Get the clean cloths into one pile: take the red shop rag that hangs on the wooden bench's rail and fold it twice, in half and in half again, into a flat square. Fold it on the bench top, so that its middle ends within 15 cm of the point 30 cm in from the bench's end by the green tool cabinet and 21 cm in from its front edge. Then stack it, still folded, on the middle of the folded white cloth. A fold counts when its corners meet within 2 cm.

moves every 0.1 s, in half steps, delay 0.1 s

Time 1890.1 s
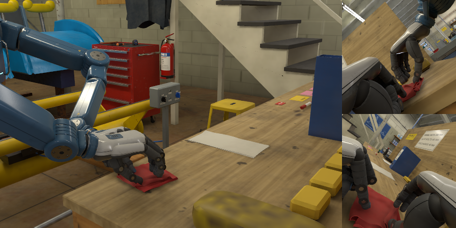C515 R480609485544587523577450540031t523541677i530593678m506593678r482594673l461597655e361501408 L466615508562564455448577537000t530436613i530419681m509438606r486443594l469445585e413554650

R500500497t496496500 Li501494501
hold
Li500494501
Rt498495501 Li500494501
L499502502500498500500
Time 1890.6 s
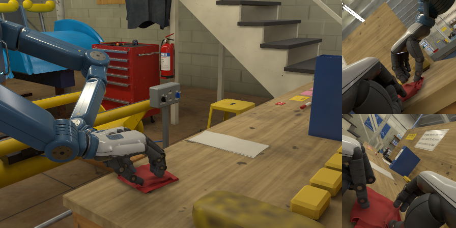C515 R480609484544587523577450540032t521540676i530593678m506593678r482594673l461597655e360501408 L466615508562564455448577538000t530436613i530417681m509438606r486443594l469445585e413554650

L498500499504498505500i501494501
L498498499509500511500i501494501
L501494498513502519500i501494501e517450487
L503490500519500526500i500494501
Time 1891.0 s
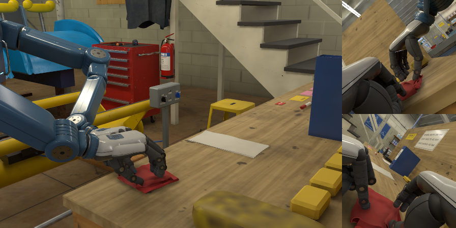C515 R480609484544587523577450540032t521540676i530593678m506593678r482594673l461597655e360501408 L466615508557570458442571541000t530437614i531414682m509438606r486443594l469445585e414551649

L503490500522500528500i500494501
L501490498522500528500i500494501
R497498500 L501490498518500523500i501497500
L501492498514500518500e508458476
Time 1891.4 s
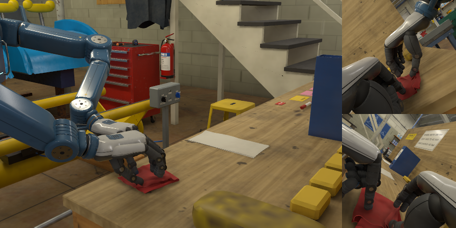C515 R480609484544587523577450540032t521540676i530593678m506593678r482594673l461597655e360501408 L466614508542585469430552549000t530437614i531408683m509438606r486443594l469445585e418537646

R496498502t499496501 L500496500510500510500i500503499e503482490
Li499509498
Li499511498
Rt500496501 L498500503500500500500
